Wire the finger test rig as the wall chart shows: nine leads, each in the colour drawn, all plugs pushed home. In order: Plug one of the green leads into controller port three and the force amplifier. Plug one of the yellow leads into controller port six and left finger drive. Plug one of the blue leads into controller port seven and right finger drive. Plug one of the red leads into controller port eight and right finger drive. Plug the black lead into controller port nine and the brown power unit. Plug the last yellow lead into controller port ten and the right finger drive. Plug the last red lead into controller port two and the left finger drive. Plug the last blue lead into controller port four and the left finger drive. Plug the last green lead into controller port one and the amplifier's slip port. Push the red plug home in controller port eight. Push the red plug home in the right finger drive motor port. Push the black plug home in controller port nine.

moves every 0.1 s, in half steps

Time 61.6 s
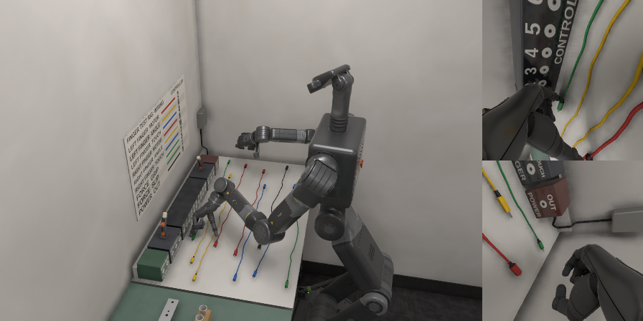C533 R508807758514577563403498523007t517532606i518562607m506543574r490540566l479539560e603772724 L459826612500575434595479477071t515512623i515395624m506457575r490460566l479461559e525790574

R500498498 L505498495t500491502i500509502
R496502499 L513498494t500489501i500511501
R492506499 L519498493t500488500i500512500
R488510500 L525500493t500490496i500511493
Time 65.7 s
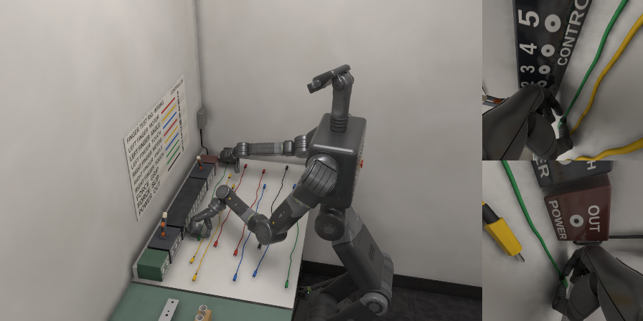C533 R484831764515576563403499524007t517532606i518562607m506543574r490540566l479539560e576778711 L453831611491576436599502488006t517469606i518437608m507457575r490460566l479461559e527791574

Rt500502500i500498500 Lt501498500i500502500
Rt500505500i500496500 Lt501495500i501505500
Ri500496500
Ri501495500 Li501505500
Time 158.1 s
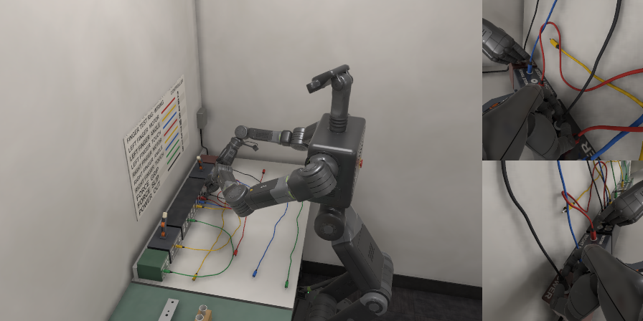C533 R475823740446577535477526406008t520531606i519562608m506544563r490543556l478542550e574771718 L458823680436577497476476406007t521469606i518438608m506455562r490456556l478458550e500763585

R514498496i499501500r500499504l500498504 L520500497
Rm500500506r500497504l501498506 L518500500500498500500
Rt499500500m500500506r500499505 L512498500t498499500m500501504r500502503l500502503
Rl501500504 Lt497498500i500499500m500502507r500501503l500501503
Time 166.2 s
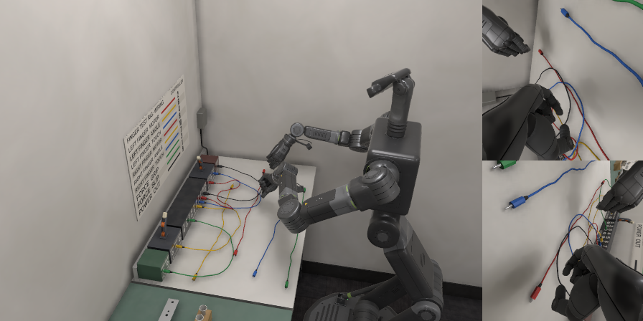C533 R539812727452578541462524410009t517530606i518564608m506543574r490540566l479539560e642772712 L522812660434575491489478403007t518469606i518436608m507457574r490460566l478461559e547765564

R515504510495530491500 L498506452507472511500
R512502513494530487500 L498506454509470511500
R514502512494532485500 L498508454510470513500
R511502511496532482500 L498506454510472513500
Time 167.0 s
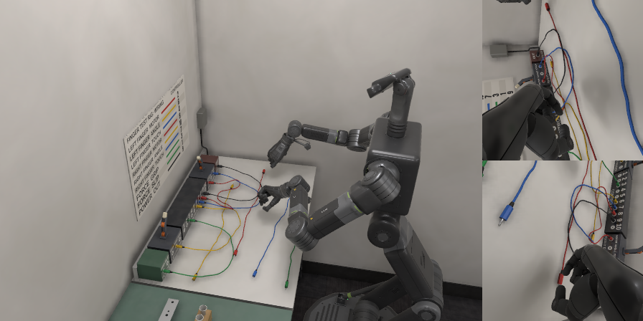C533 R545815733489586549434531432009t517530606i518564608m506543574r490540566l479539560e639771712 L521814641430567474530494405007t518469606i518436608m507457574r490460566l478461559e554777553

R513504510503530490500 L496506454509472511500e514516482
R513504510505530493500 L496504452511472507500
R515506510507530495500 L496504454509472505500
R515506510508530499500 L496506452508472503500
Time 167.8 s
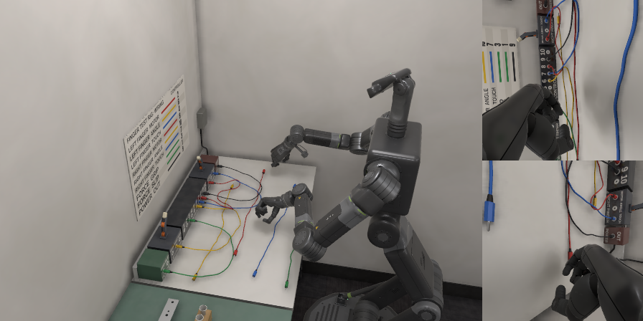C533 R552818739510581557411533468009t517530606i518564608m506543574r490540566l479539560e642774710 L519817622442569457564506423007t518469606i518436608m507457574r490460566l478461559e560783546

R517506510513530521500 L494506452503472494500
R517504510513530523500 L494504454503472494500e503504492
R518506512513530523500 L494504454503472492500
R516506512513530523500 L494504452503472492500
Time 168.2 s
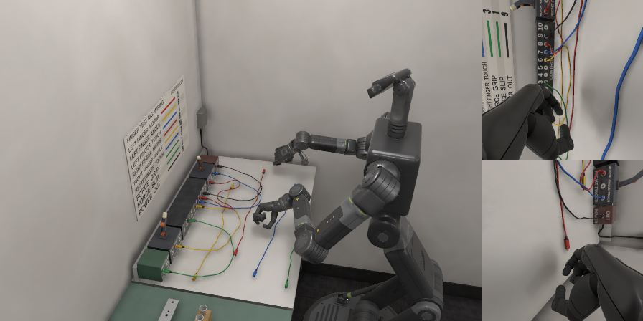C533 R555819741510578562403521490009t517530606i518564608m506543574r490540566l479539560e649779706 L519819613455573449578504437007t518469606i518436608m507457574r490460566l478461559e561784544

R515506510511530523500 L494506452503472492500
R515506510509530523500 L492504453501472494500
R518506512507532521500 L492504455501472496500
R516506512507532519500 L494506454502472498500
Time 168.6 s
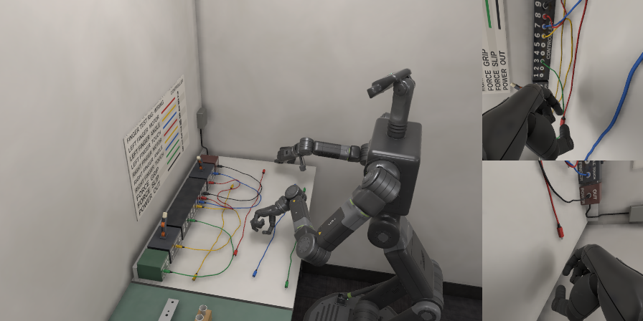C533 R558821744512576563401505513009t517530606i518564608m506543574r490540566l479539560e653784700 L518820604469575442589501454007t518469606i518436608m507457574r490460566l478461559e562785542

R515506510504530514500 L495506458502474500500
R513504508503526510500 L495504464502478500500
R509502507501518506500 L497502476502486500500
R504500503500510502500 L498500486
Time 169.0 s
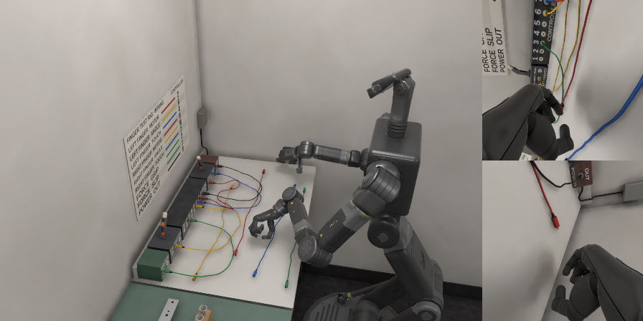C533 R561822746517577562404498528009t517530606i518564608m506543574r490540566l479539560e652788695 L517821597477576440594501466007t518469606i518436608m507457574r490460566l478461559e564786540

hold
hold
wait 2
L500498498500498500500
hold
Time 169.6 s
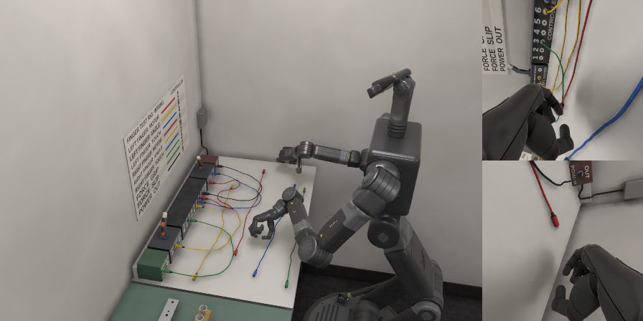C533 R561822746518577562404499529009t517530606i518564608m506543574r490540566l479539560e652788694 L517821597477576439594501466007t518469606i518436608m507457574r490460566l478461559e564786540

L498500498
hold
hold
hold
B503499501
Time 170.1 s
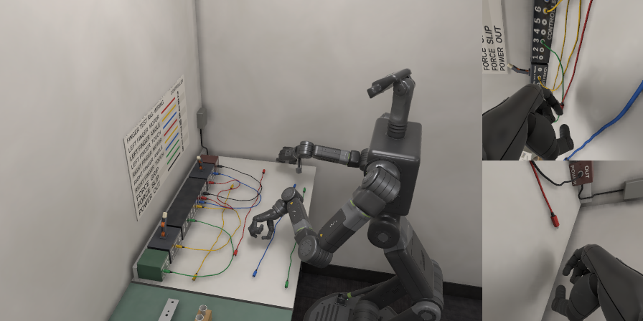C533 R561822746518577562404499529009t517530606i518564608m506543574r490540566l479539560e652788694 L517821597477576439594501467007t518469606i518436608m507457574r490460566l478461559e564786540

B513497505
B526494510
L494502503 B539491515
R491506505 B550488518
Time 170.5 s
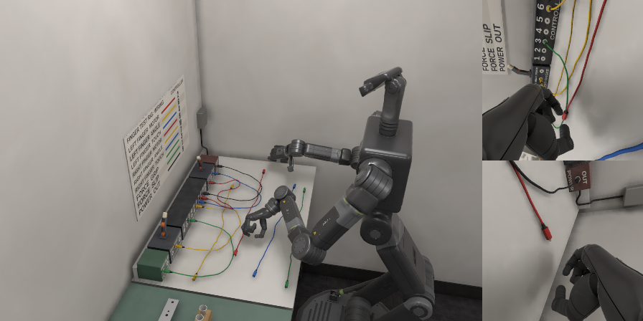C533 R546821750515577563403498526009t517530606i518564608m506543574r490540566l479539560e641788700 L507821600479576439595502470007t518469606i518436608m507457574r490460566l478461559e557786544

B557487521
B558487522
B556487521
B550488518
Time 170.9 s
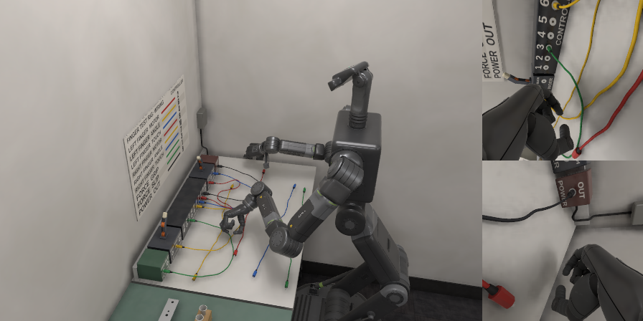C533 R515822759512577563402499520009t517530606i518564608m506543574r490540566l479539560e614788714 L485822606483576437597501475007t518469606i518436608m507457574r490460566l478461559e540786553

B541490515
B528493511
B514497506
hold
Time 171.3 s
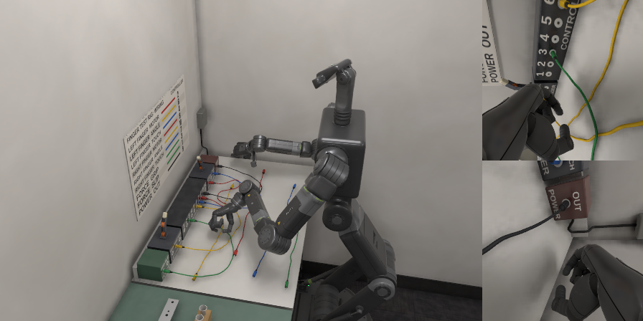C533 R502822761510577563401499517009t517530606i518564608m506543574r490540566l479539560e600788720 L476822608485576437598501478007t518469606i518436608m507457574r490460566l478461559e531786556

hold
R502496498500500502500
hold
hold
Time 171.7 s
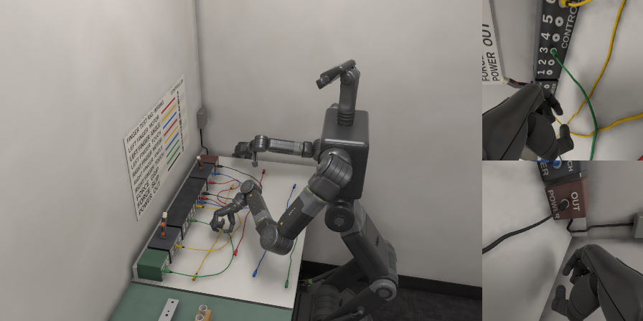C533 R503822761510577563402498517009t517530606i518564608m506543574r490540566l479539560e600788720 L478821608485576437598502478007t518469606i518436608m507457574r490460566l478461559e531786557

hold
hold
hold
R500496488t500501500i500499500 L499498490i500501500
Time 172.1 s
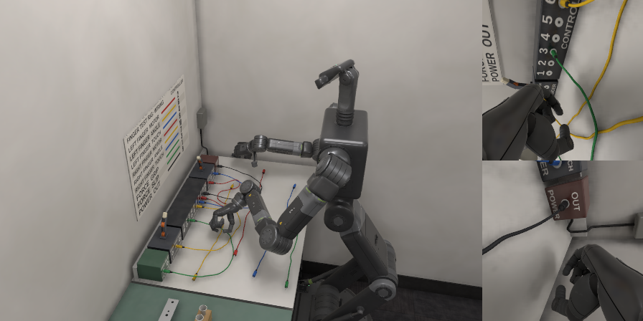C533 R503822761510577563402498517009t517530606i518564608m506543574r490540566l479539560e599788720 L477821608485576437598501478007t518469606i518437608m507457574r490460566l478461559e531786557

R495498476500502500500t500502499i500498499r500500499 L491498477500502500500t500499499i500502499
R487498447t501504498i501496498m500500498r500500498l500500498 L480500450500504500500t501497498i501505498m500500498r500500498l500499498
R480496422500504500500t500501500i500499500m500500501r500500499l501500500 L468500425500506500500t500499500i500500499m500500501r500500501l501500500
R475496400502506500500t500503499i500497499m500500499r500500499l500500499 L460500406502506500500t500501501i500499501r500500501
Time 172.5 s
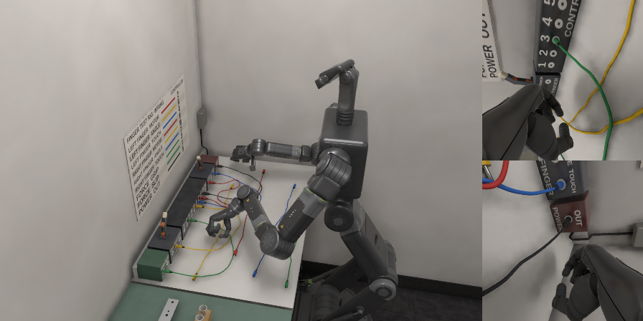C533 R500822750511577563402498519005t518533606i518562607m506543573r490540565l479539559e597791715 L472821597483576437597501475004t518468606i518439607m507457574r490460565l479461559e531785549

R474496392502508500500t500498501i500501501m500501502r500500501l500500501 L457498399502508500500l500500501
R474498390500508500500 L455498397500508500500e504462409
R474498390500506500500i500501501 L455498399500508500500e507458412
R472496393500506500500 L455498399500508500500e509456416
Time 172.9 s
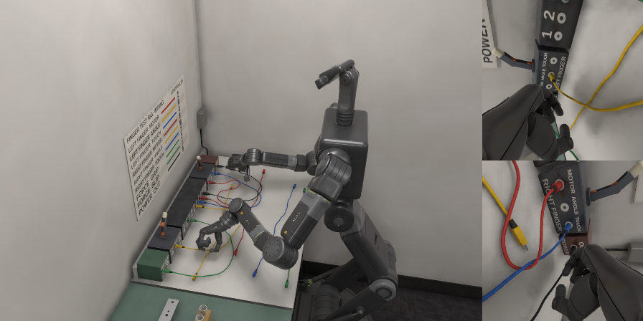C533 R495822728514577563403498524007t518531606i518563608m506544574r490540566l478539559e590796703 L463821577480576439595501470007t518469606i518437608m507457575r490460566l478461559e532778531

R472498393500506500500e455506451 L457498401502508500500e514456422
R475498398500506500500e453492480 L460498404500508502500e515456431
R478498410500506500500e452484500 L463498414500508502500
R486498435e460484505 L474498439
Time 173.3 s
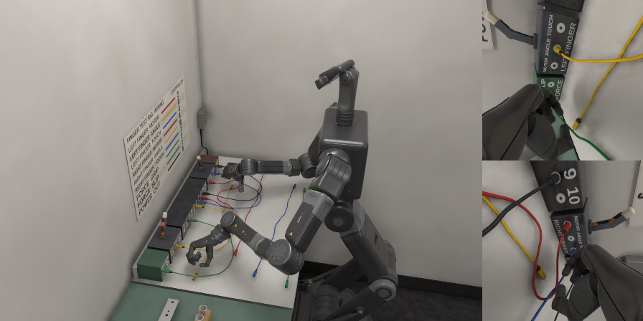C533 R490821708516576563404498528007t518531606i518563608m506544574r490540566l478539559e580795697 L455822558476576440594502465007t518469606i518437608m507457575r490460566l478461559e535769517

R493500465e474490503 L486498466
R498500488e488496502 L496496488500502500500
R500500498e496500501 L500496498
R500498502500500500500
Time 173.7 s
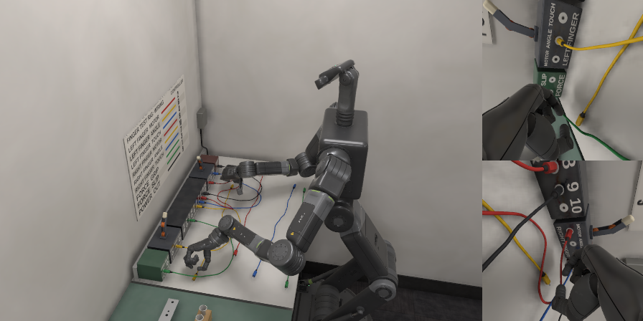C533 R489822705517577562404498528007t518531606i518563608m506544574r490540566l478539559e577794697 L454821556476577441593502464007t518469606i518437608m507457575r490460566l478461559e536767515

hold
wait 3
R502500504 L502498504
hold
R501500504
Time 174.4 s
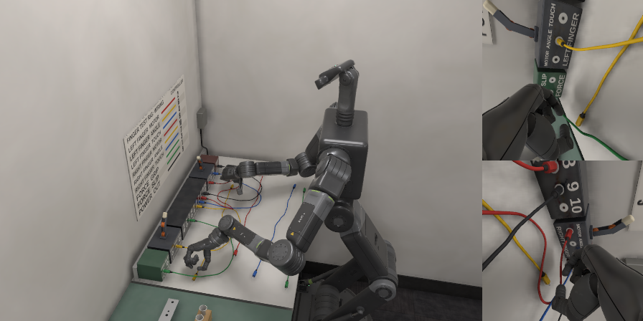C533 R489822705517576562404498528007t518531606i518563608m506544574r490540566l478539559e577794697 L454821556475577441593502464007t518469606i518437608m507457575r490460566l478461559e536767515

hold
hold
hold
R502512502 L502510502500496500500
R500526500 L500524500500492500500
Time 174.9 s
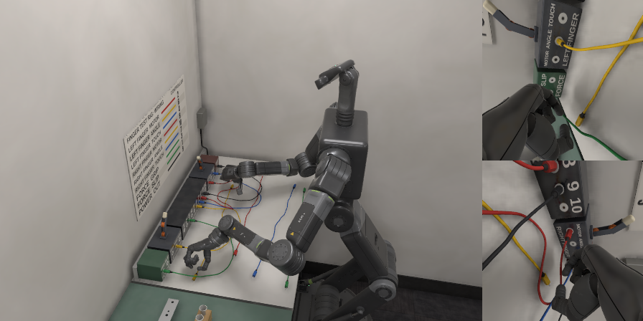C533 R489822706517576562404498528007t518531606i518563608m506544574r490540566l478539559e577794697 L454822556476577440594502465007t518469606i518437608m507457575r490460566l478461559e536768515

R500542500500502500500 L500540500500490500500
R500546500 L500544500500492500500
R502538500 L502536502
R502522502 L502520502
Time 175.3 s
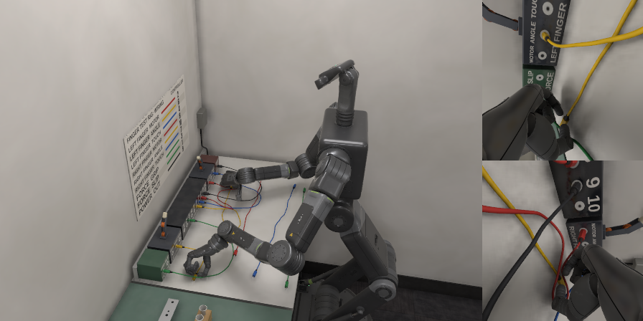C533 R488831705517576562404498529008t518531606i518564608m506544574r490540566l478539559e578795695 L454830555480577439595501470007t518469606i518437608m507457575r490460566l478461559e536772519

R504510501 L502506502
hold
Ri500498500
Li500500499
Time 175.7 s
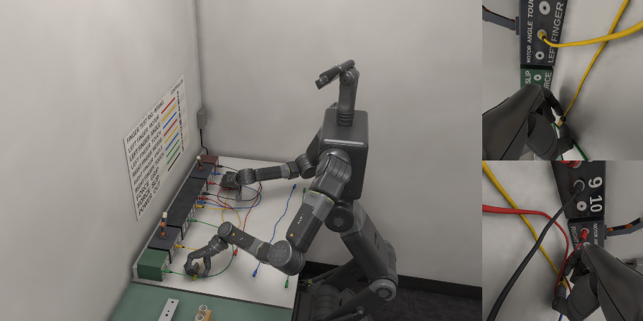C533 R488831705517576562404497529008t517531606i518564608m506544574r490540566l478539559e578795695 L454831555479577439595502470006t517469606i518437608m507457575r490460566l478461559e536772519

Rt500500501
Rt500504501i500495500 Lt500496500i500505500
Ri501495500 Lt500495500
Ri500499500
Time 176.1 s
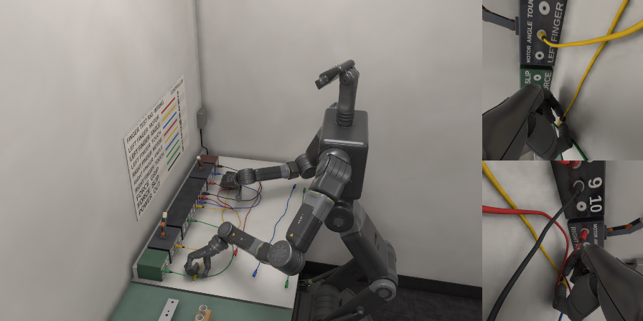C533 R488831705516577562404497529005t517534607i518563609m506544574r490540566l478539559e578795695 L454831556479577440595502470002t517466606i518440608m507457575r490460566l478461559e536772519

Rt501502500i500500499 Li501505500
Lt501497497i501506497m500500499r500500499
Rt501502500 Lt502488493i503513492m500500497r500500497l501500498
Lt503480487i504519486
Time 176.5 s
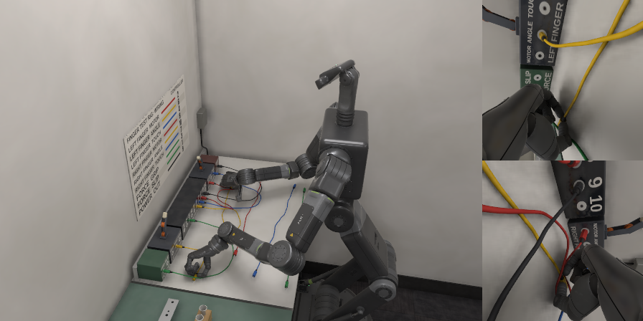C533 R489831705517577562404497529004t517535606i518564608m506544574r490540566l478539559e578795695 L454831555479577440595502470001t517465606i519442608m507457574r490460565l478461559e536772519

Li504520487m500500497r500500497l501499497
Rt501502500 Lm500500497r500500497
Lt503480487m500500497r500500497l501500498
Lt503479487i504520486m500500497r500500497l500500498
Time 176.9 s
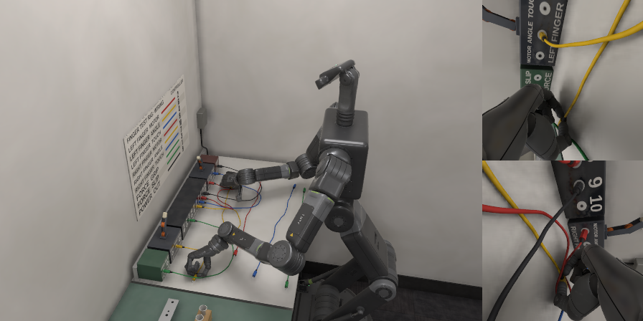C533 R489831705517577562404497529003t517537607i518564608m506544574r490540566l478539559e578795695 L454831556479577440595502470000t517465606i519443608m507457570r490460562l479460556e536772519

Ri500499500 Lm500500497r500500497l500500498
Rt501502497i501494497m500500499r500500499l501500499
Rt502510492i503486493m500500497r500500497l501500497 Lm500500497r500499497l500499498
Rt503517488i504480489
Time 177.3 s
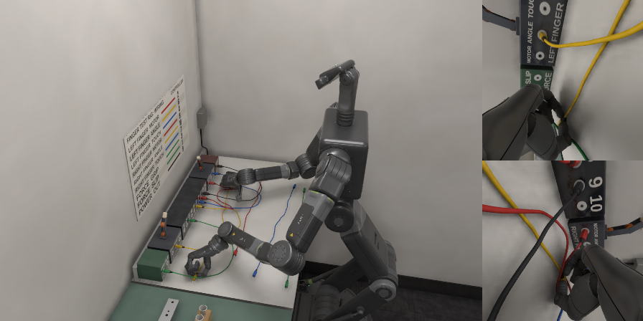C533 R488831705516577562404497529000t517539604i518562606m506544573r490540565l479539558e578795695 L454831556479577440595502470000t517465606i519443608m507457566r490460559l479460553e536772519

Rm500500497r500500497 Lm500500497l500499498
Rm500500497r500500497l500500498
Rm500500497l500500498 Lm500499498r500499499l500499499
Rt503516490i504481489m500500497r500500497l501501498
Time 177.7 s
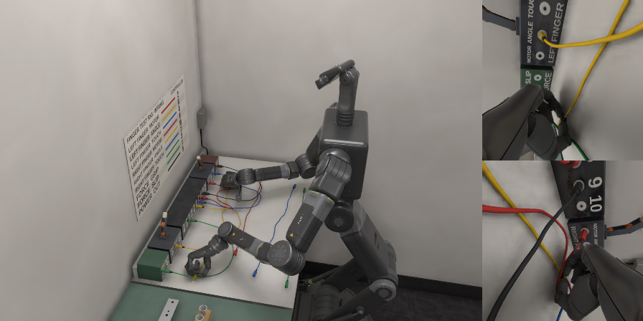C533 R488831705516577562404497529000t517539604i518562607m506544569r490540561l479539555e578795695 L454831556479577440595502470001t517465606i519442608m507456563r490459557l478458551e536772519

Rm500500497r500500497l501501498
R504504503 Lm500499500r499498499
R504500503t503517489m500500497r500501498l500500498 L500496500
R504488503 L500490500
R504468503i504480489m500500497r499501498l500501498 L500474500i504520486
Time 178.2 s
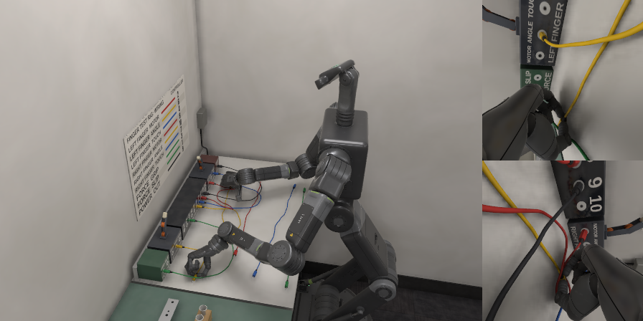C533 R489831705517576562404498529000t517539605i518561607m506544565r491541558l479540552e578795695 L454831555480577439595501470001t517465606i519443608m507455563r490457556l478458551e536772519

R502450504500494498500 L503460510498502500500t502484490i503516489m500500499l500500499
R501440506500486498500t503519488i504480488m500501498r499501499l500501499 L505450526498508500500t502488494i502513493r500499499
R501446510498478496500 L508450547498514498500t502490495i502511494
R500458514495472495500 L511454569496522499500
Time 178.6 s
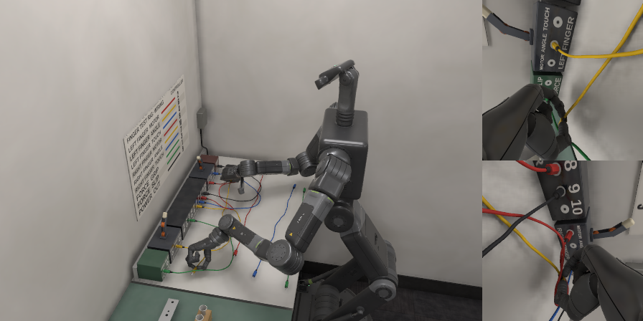C533 R489820706513577563402499521000t517539606i519560608m506545562r490541556l478541551e578794699 L454822560477576440594501465000t517464606i522443609m507455562r490456555l478458550e535770518

R498474516495468489500t503520486i504480486r500502499e508484547 L513466589496528497500e479500523
R498486516492468485500e504482548 L516480597496532497500e476504529
R496492515490468481500 L515488599496532497500
R496494515487468479500 L517496599496532497500
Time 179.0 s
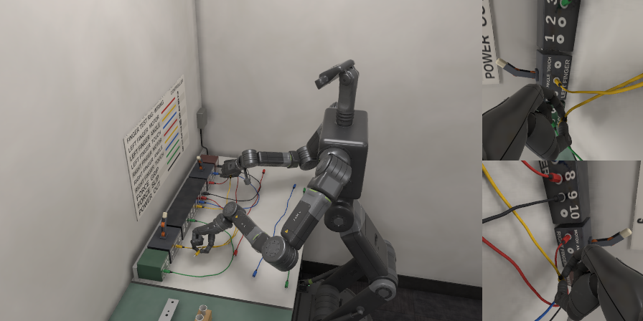C533 R488817709507579561400510499000t517539606i518560608m506545562r490543556l478542551e580791708 L456818578466575443584498447001t517465606i521443609m507455562r490456555l478458550e531771524

R496494517487468479500 L517498599496532497500
R498494516485468480500 L516498597496532497500
R498494516484468482500 L516500597495532495500
R498494514484468484500 L514498597496532497500
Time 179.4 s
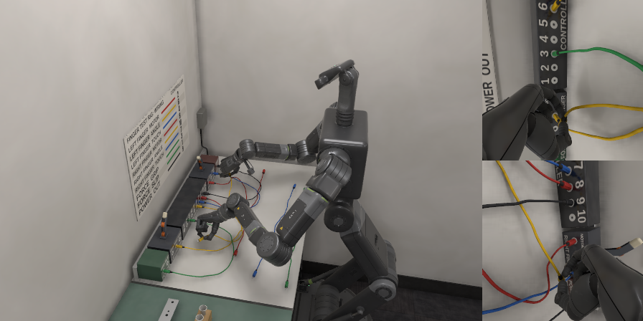C533 R487816712505583555406522475000t517539606i518560608m506545562r490543556l478542551e578786716 L459818598456574449571493429001t517465606i521443609m507455562r490456555l478458550e527774533

R498494514484468488500 L516498595496532497500e476502547
R498494516485470492500 L516498595496532497500e474498550
R498494516485470496500 L516498595496532497500
R500494514486470502500 L516498595498532496500
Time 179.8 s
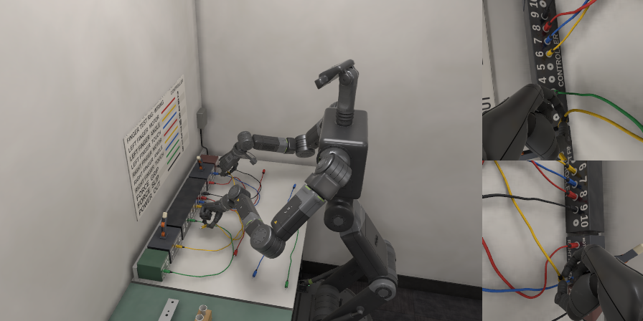C533 R486816714500588547415525453000t517539606i518560608m506545562r490543556l478542551e578782722 L461818618448574457553488416001t517465606i521443609m507455562r490456555l478458550e522774543

R500494514487470506500 L516498597498532496500
R502494514487470512500 L516498595496532497500
R502494516490468515500 L516498595496534497500i500511493m500500501r500501501l501500501
R502496516492468519500 L514498593496532497500t501488493i500513492
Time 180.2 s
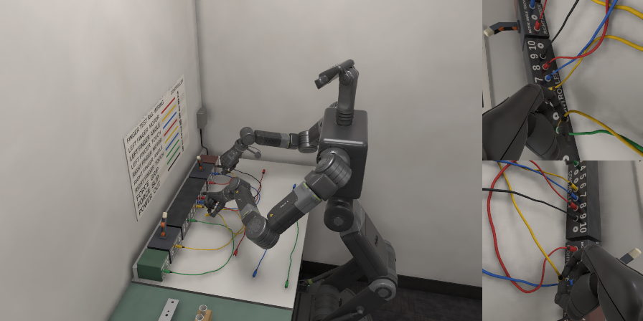C533 R485815717485591538426515434000t517539606i518560608m506545562r490543556l478542551e583780727 L464818637441574467533484407001t517465607i520443609m507455562r490456555l478458550e518774555

R502496514495468523500 L514496595496532497500t502485491i501515490
R502496514495470525500 L514498595495532495500t503483490i502516489e478480565
R502494514497470527500 L514498593497532494500t503481489i501518487
R502496514499468526500 L514496591498532496500t504479487i504520485
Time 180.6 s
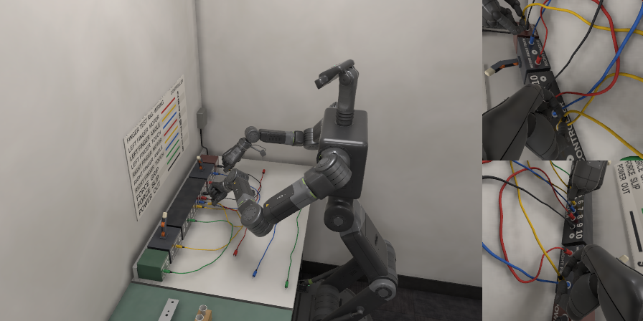C533 R484815720463588529440502420000t517539606i518560608m506545562r490543556l478542551e590778731 L466818657437575477511480403001t516465607i518443609m507455563r490457556l478458551e514771569

R502496512501466524500 L514496593498534496500t504478485i505521484
R500496514501466520500 L514498593496534497500
R498498514500466518500 L510500592496532497500
R494502517502468514500 L505504584498528496500
